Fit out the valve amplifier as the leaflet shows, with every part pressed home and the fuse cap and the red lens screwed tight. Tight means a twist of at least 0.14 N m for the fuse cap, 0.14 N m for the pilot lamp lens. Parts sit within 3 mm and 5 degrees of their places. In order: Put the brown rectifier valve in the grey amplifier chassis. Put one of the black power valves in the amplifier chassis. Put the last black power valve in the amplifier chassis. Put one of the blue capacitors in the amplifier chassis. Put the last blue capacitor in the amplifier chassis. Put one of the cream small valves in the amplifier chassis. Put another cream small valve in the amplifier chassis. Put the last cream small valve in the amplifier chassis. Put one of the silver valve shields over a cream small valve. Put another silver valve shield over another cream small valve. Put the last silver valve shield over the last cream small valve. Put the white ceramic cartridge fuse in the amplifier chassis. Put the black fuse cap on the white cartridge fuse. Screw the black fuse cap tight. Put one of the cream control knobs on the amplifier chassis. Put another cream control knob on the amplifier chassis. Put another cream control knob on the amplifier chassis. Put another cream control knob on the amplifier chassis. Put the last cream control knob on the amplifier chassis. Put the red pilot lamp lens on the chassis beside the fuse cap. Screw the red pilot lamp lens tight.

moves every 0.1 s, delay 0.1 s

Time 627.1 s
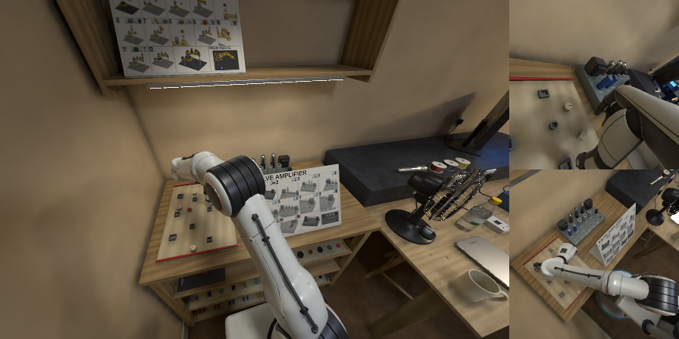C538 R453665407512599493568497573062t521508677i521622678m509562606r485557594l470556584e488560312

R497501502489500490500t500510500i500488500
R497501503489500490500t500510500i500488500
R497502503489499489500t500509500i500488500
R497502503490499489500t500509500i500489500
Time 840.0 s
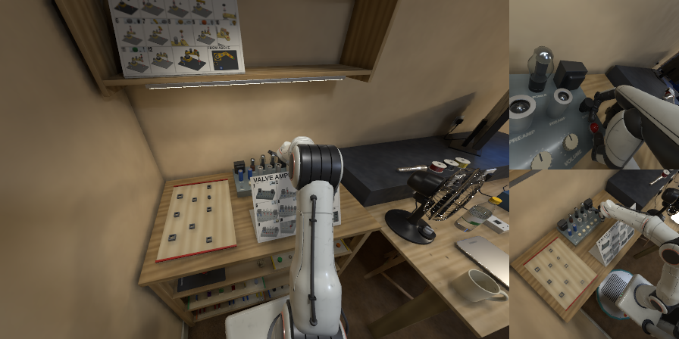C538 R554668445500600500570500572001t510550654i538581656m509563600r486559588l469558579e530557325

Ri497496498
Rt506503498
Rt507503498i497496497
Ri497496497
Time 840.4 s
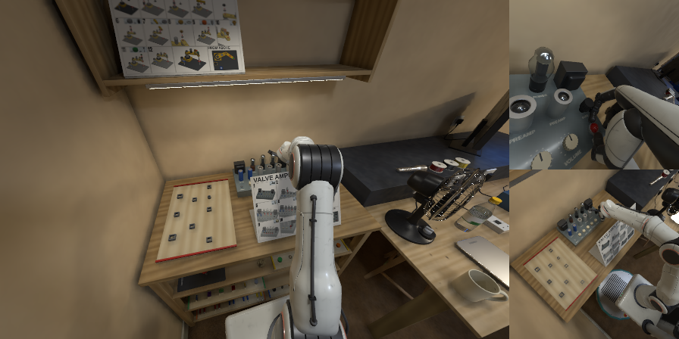C538 R554667445500600500569500572002t511549654i537582657m509563600r486559588l469558579e530557325

Rt507504498i496496497
hold
Ri497496498
Rt502499500i500500499
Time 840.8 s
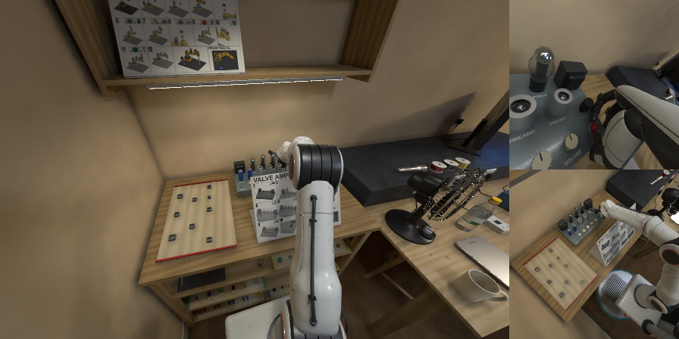C538 R554668445500600500569500572004t514548654i534584657m509563600r486559588l469558579e530557325

Rt500496500i502503500
Rt499495500i502504500
Rt497497500i502502500
Rt496500500i503500500
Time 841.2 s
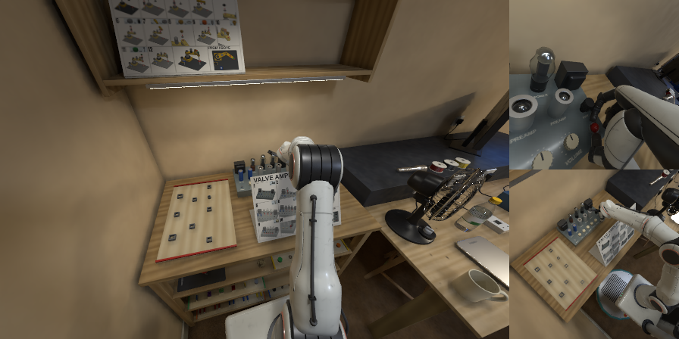C538 R554668445500600500569500572008t515545654i535586657m509563600r486559588l469558579e530557325

Rt495503500i505497500
Rt496503500
Rt499504500i502496499
Rt502506499i498494498
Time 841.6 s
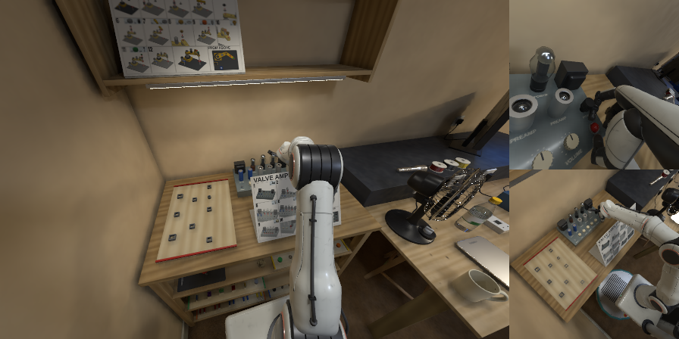C538 R554668445500600500569500572007t509546654i540586657m509563600r486559588l469558579e530557325

Rt505508499i496492498
Rt506506499i495492498
hold
hold
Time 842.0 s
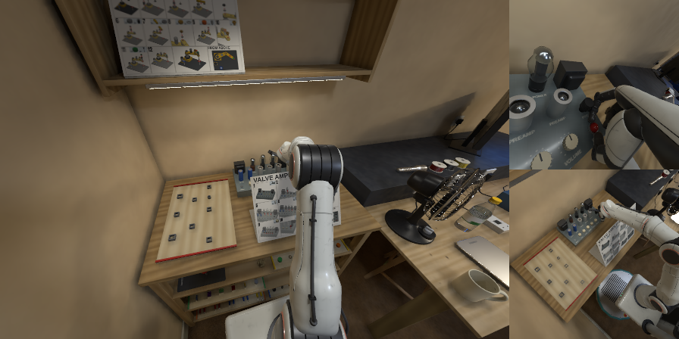C538 R554668445500600500570500572000t510550654i539581656m509563600r486559588l469558579e530557325

hold
hold
Ri497496498
Rt506503499
hold
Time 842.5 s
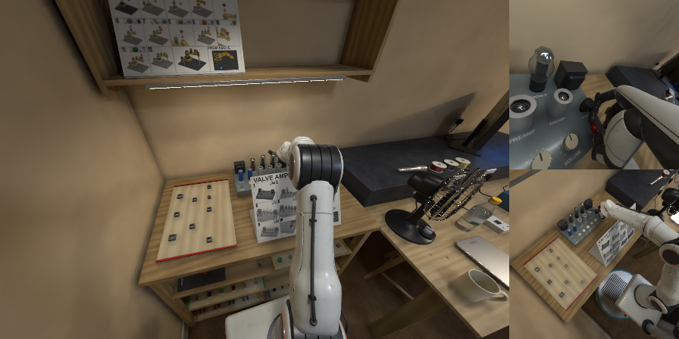C538 R554668445500600500569500572001t510550654i538582657m509563600r486559588l469558579e530557325

hold
Rt501500499i500500499
Rt500498499i502501499
Rt498496499i503503499
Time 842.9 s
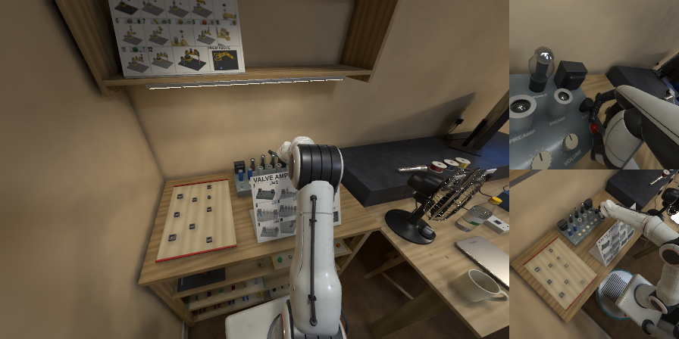C538 R554668445500600500569500572002t511549654i537583657m509563600r486559588l469558579e530557325

Rt498497500
hold
Rt498500500i502501500
Rt498501500i502500501
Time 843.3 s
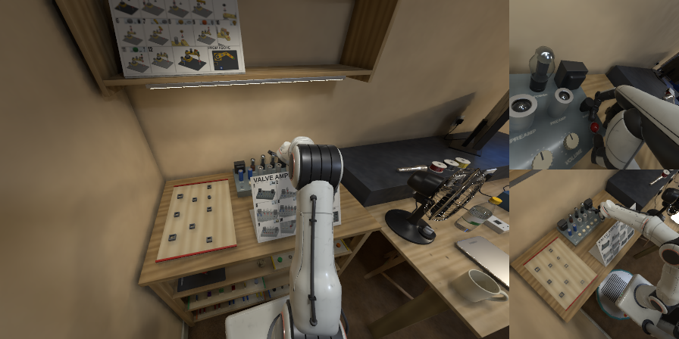C538 R554668445500600500569500572007t509545654i539584656m509563600r486559588l469558579e530557325

Rt499502500i501499501
Rt502504500i499497500
Rt505507499i497494498
Rt506508499i496493498
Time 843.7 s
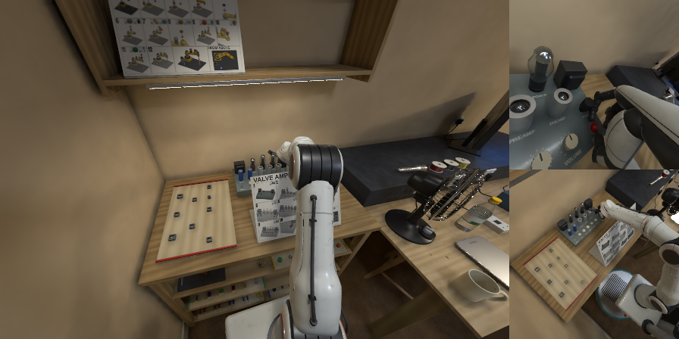C538 R554668445500600500570500572003t509548654i540583656m509563600r486559588l469558579e530557325

Rt505505499
hold
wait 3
Rt505504499i497496498
hold
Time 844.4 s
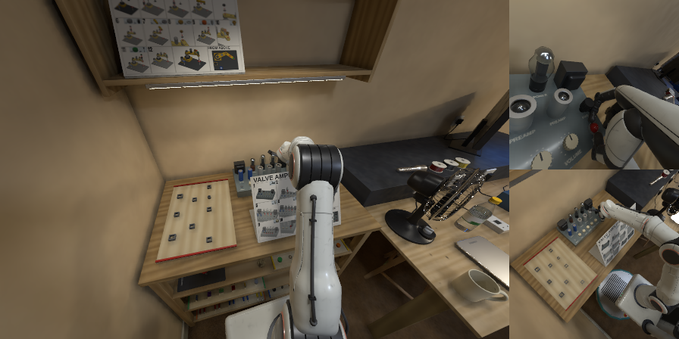C538 R554668445500600500569500572001t510550654i538581657m509563600r486559588l469558579e530557325

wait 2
Rt504504498
Rt501500499i501499499
Rt498496499i503503499
Rt499495500
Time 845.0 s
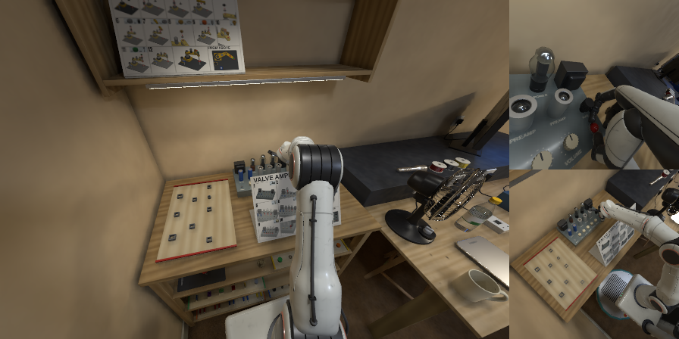C538 R554668445500600500569500572001t510550654i537582657m509563600r486559588l469558579e530557325

Rt503494500i498505500
Rt509494500i492506500
Rt513495500i488506501
Rt499500500i501500500
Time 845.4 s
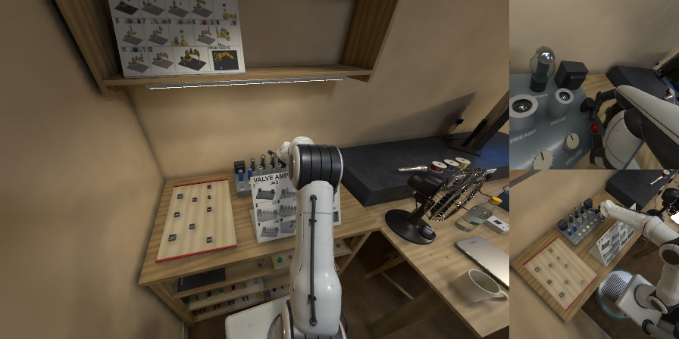C538 R554668445500600500569500572011t514543654i536587656m509563600r486559588l469558579e530557325

Rt500501501i500501501m500500502r500500501
Rt504500501i495502500m500499506r500500503l501498504
Rt508499500
Rt506506500i494496500r500498505l501498505
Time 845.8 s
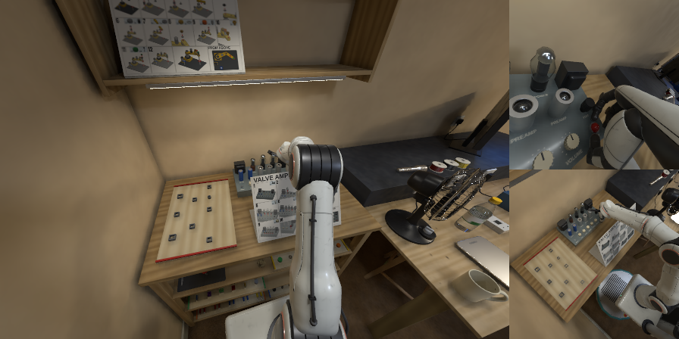C538 R554668445500600500569500572013t519542655i531590657m509562602r486559589l469557580e530557325

Rt502506500r500498503
Ri500495500
Rt500500499i500499499
Rt501502498i501497498m500500498r500500498l500501498
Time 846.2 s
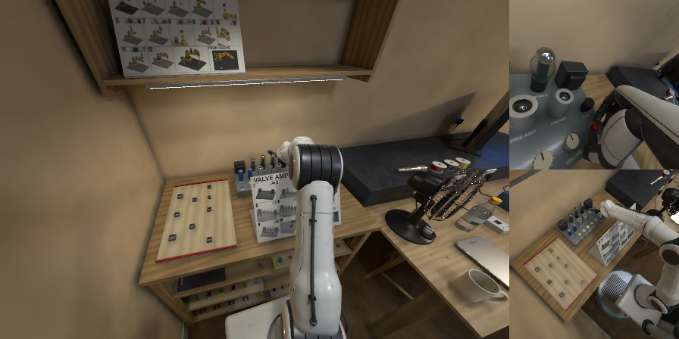C538 R554668445500600500569500572009t524545655i525588657m509561605r486557594l470555585e530557325

Rt501503498i501496498m500499495r500500496l501500496
Rr500500496l501501496
Rt500504499i500495498m500500495r500500496l501501496
Rm500500495r500500496l501501496
Rr500500496
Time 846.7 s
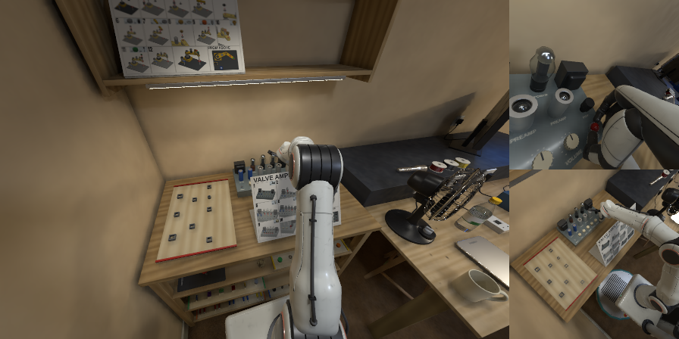C538 R554668445500600500569500572008t524545654i525588656m509561600r486557589l471556580e530557325

Rm500500496r500501496l500501497
Rm500500496r500501496l500500497
Rm500500496r500501496l500501497
Rm500501496r499501496l500501497
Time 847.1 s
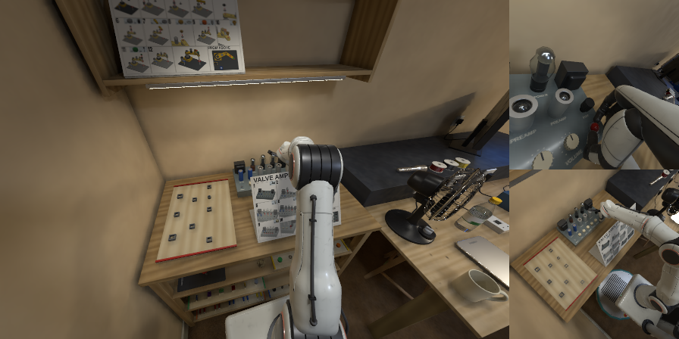C538 R554668445500600500569500572008t524545654i525587656m509561594r486558584l470557576e530557325

hold
hold
Rm500502498r500502499l500501499
hold
hold
Rr499502499
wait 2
Ri500497499m500500501r500499501l500500501
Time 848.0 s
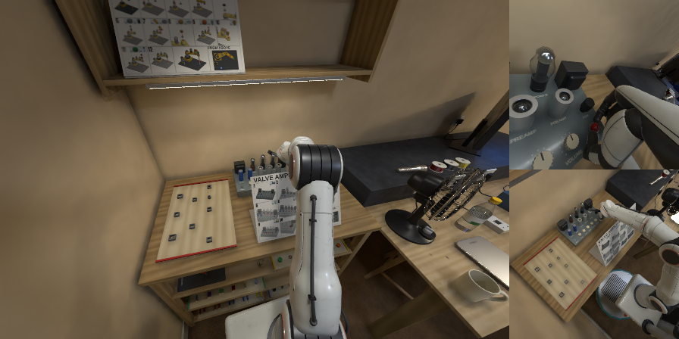C538 R554668445500600500569500572009t524545654i525587656m509564589r486561580l469559572e530557325

Rt500497500i500503500m500500503r500499503l500499502
Rt499495500i501505500m500499504r500499503l501499503
Rt494496500i505503500m500499504r500499503l501499503
Rt488501500i511499500m500500503r500499503
Rt485506500i515494500m500500503l501500502
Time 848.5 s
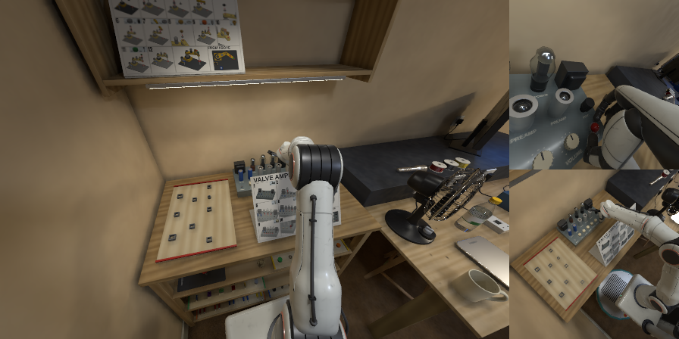C538 R554668445500600500569500572015t520541654i528591657m509563593r486559583l469558576e530557325

Rt487507500i511493500r500500502l501500502
Rt495507500i505493500m500500502r500500502
Rt501507499i498493498
Rt505508498i495491497m500500501r500500501l500500501
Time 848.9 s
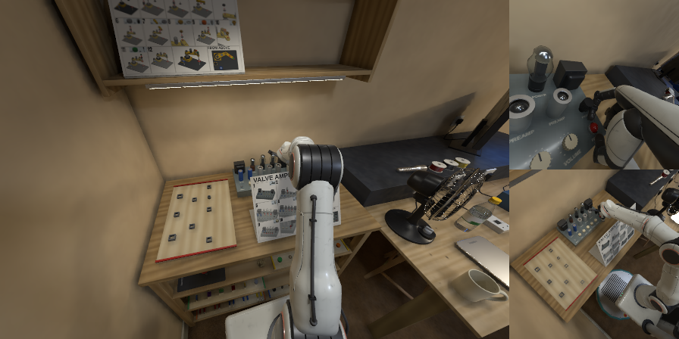C538 R554668445500600500570500572004t507549654i542585657m509563596r486559586l469558578e530557325

Rt506505499m500500501r500500501
Rt506503500i497496499
Rt506502499i496497498m500500501l501500501
Rt508501499i495498498r500500501
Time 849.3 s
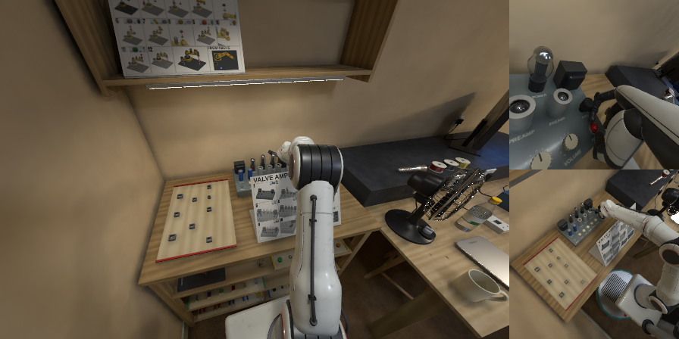C538 R554668445500600500570500572000t509552654i538581656m509563597r486559587l469558579e530557325

Rt510500499i494498498
Rt511501499i493498498m500500501
Rt512502498i494498498
Rt511503498i494497498
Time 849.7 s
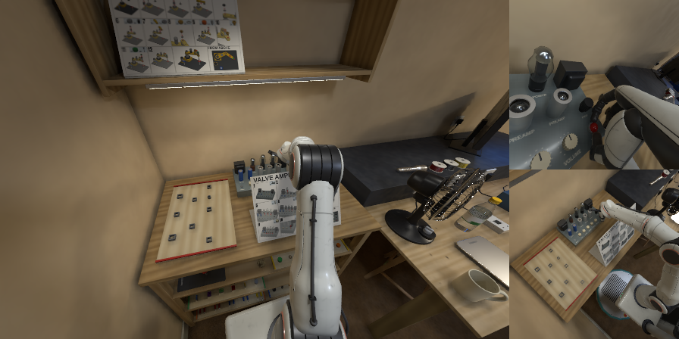C538 R554668445500600500569500572004t513548655i532585657m509563598r486559588l470558579e530557325

Rt510504498i496496498
Rt506504498
Rt504501499i499499499
Rt503496500i500504500
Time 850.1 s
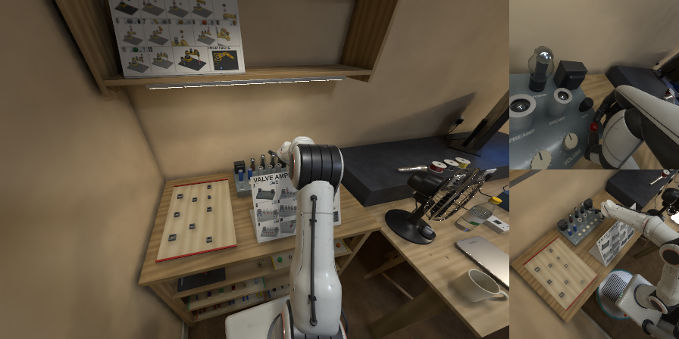C538 R554668445500600500569500572008t522546654i525587657m509563598r486559588l470558579e530557325

Rt502495500i500505499
Ri500504500
hold
hold
hold
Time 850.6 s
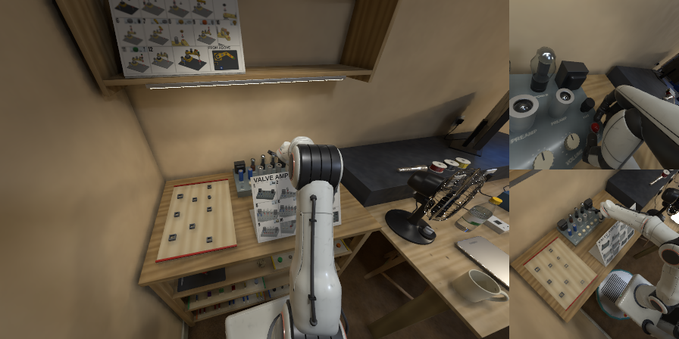C538 R555668444500600500569500572015t524541654i525592656m509563598r486559588l470558579e531557324

Rm500500501
Ri499501500m500499506r500500503l500499502
Rm500499507l501498504
Rt501503501i500498500r500498505l500498505
Rt501505501i501495500
hold
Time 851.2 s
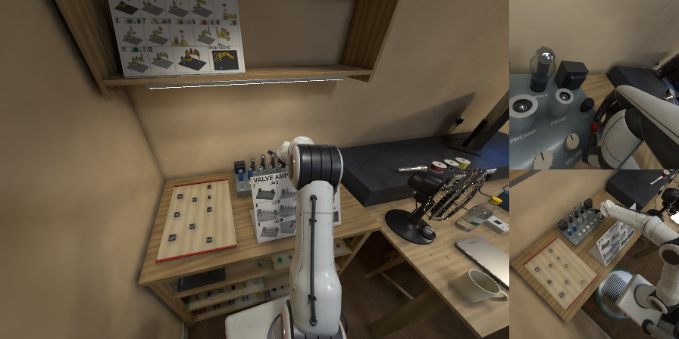C538 R554668445500600500569500572016t524541654i524593657m509562605r486559591l470556582e530557325

Rt500503500i500495500
Rt500498499i500499499
Rt500500499i500498499m500500499r500500499l501500499
Rt500502498i501496498m500499495r500500496l501501496
hold
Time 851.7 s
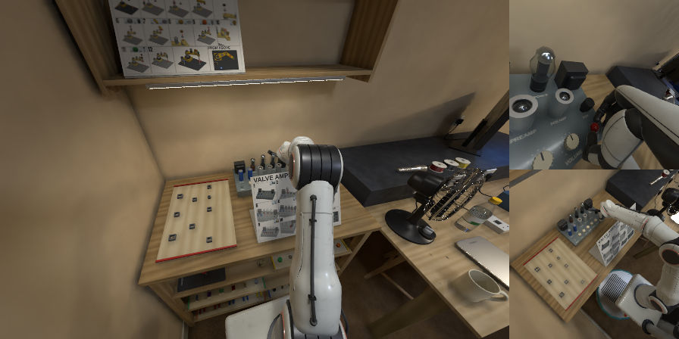C538 R554668445500600500569500572010t525544654i525588656m509562605r486557593l470555584e530557325

Rt500504499i501495498m500500495r500500496l501501496
Rm500500495r500500496l501501496
Rr500501496
Rm500500496r500501496l500501497
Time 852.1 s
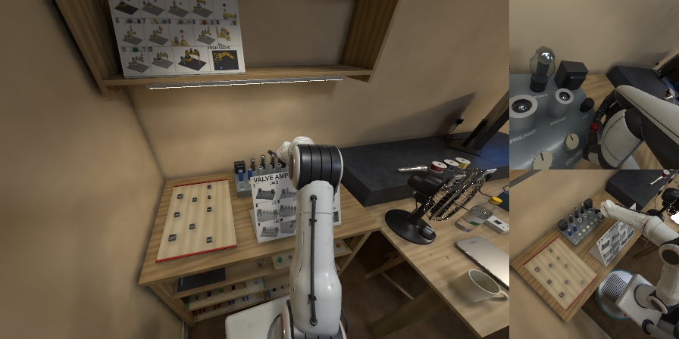C538 R554668445500600500569500572008t525545654i525587656m509562599r486557588l470557579e530557325

Rm500500496r500501496l500501497
Rm500500496r500501496l500501497
Rm500500496r500501496l500501497
hold
